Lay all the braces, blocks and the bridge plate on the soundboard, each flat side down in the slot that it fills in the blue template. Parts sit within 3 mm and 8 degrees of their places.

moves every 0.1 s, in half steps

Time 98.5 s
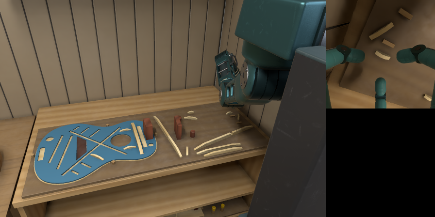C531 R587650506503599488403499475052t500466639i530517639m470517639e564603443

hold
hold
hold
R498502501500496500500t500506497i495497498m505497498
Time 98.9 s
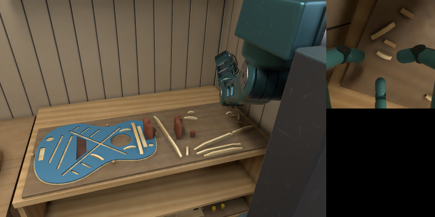C531 R587650506503599488403500475052t500466639i530517639m470517639e564602444

R497504502500494500500t500511497i490494498m510494498
R497506502500494500500t500511498i490494498m510494498
R498508501500494500500i495497499m506497499
R498514501t500504500i495497500m505497500
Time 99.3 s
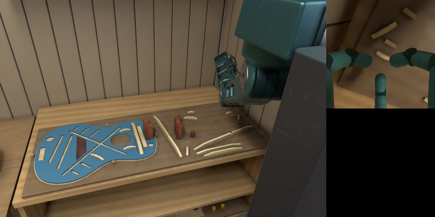C531 R587652507503599488404500471029t500478637i520512636m480512637e563603443

R500520500t500504499i498499499m502499499
R500526500t500507497i494496496m506496496
R500532500t500499500i499500500m501499500
R500534500t500501498i494497497m506497497
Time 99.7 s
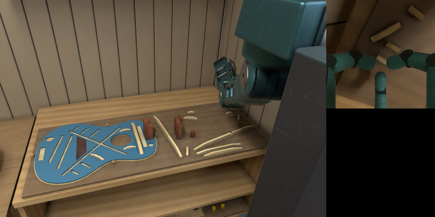C531 R587658507503599488404500470021t500481635i516509635m484509635e563604443

R500530500t500498501i501500502m499501502
R500522500t500502499i498499499m502499499
R500512500t500499502i502501502m497501502
R500506500
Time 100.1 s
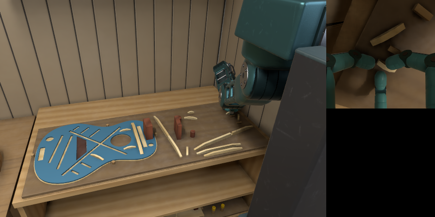C531 R587662507503599488404500471019t500481636i515509635m484509636e563604443

R500506500
Ri501501501
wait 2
Rt500506500i496498500m504498500
hold
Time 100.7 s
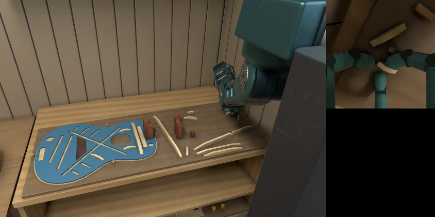C531 R587663507503599488404500471022t500481637i517510637m483510636e563604443

Ri496497500m504498500
Rt500504500i496497500m504497500
Rt500504500i496497500m504498500
Rt500505500i495497500m504497500
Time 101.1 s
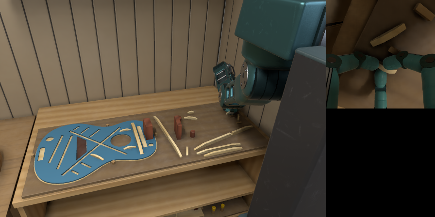C531 R587663507503599488404500471009t500488637i511506637m488507637e563604443

Rt500500499i499499499m501499499
Rt500502497i496498496m504498496
Rt500503496i494496494m507496494
Rt500504497i492496494m508495494
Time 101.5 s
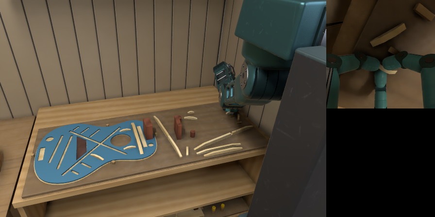C531 R587663507503599488404500471008t500489636i511506637m488507637e563604443

hold
hold
hold
hold
R500496500
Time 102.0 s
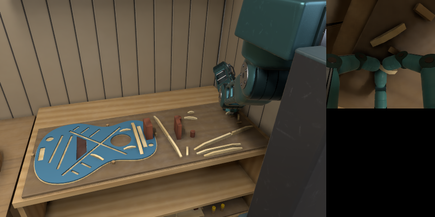C531 R587663507503599488404500471008t500489636i511506637m488507637e563604443

R500488500
R500478500
R500466500
R500468500
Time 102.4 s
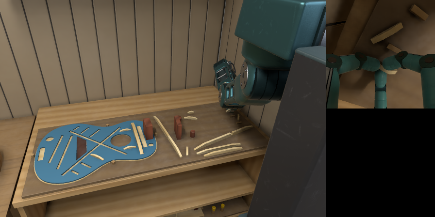C531 R587658507503599488404500470008t500489636i511506637m488507637e563604443

hold
hold
hold
R490482494500496500500
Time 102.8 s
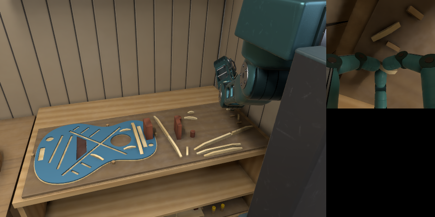C531 R587657507503599488404500471008t500489636i511506637m488507637e563604443

R475464484500490500500
R451460470500480500500
R430462456500472500500
R408468446500464500500
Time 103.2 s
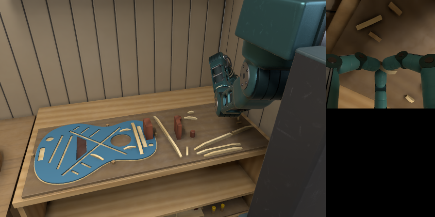C531 R577648501505599490409500458008t500490636i511506637m488507637e558611437

R393474436500458500500
R385480429498454501500t500503499i492496494m509495493
R381484426498452501500
R377486426498450501500
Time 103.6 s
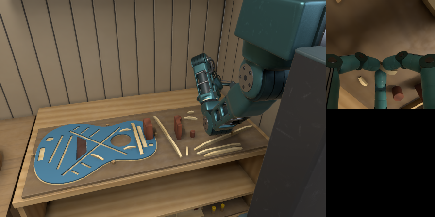C531 R553643486508599493429501430008t500490636i511506637m488507637e547622424

R375488427499450503500
R377492426497450504500i492497494m509496493
R376496425497450502500i492497494
R376496425498452501500i491497494
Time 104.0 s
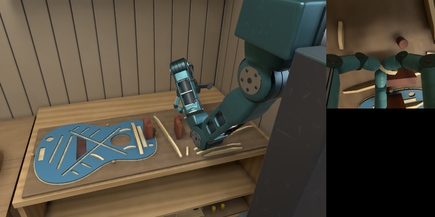C531 R529641473509599495455500411008t500490636i511506637m488507637e537627413

R376496425499452503500i491497494
R378500424497450504500i491497494m509496493
R376504425497450502500i491497494m509496493
R374504426498450501500i491497494m509496493
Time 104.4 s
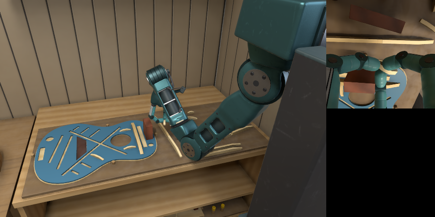C531 R499641454510599499495499400008t500490636i511506637m488507637e528628403

R374504426499450503500i491497494m509496493
R376506425499450503500i491497494m509496493
R375508423499450503500i491497494m509496493
R375510423497450504500i491497494m509496493
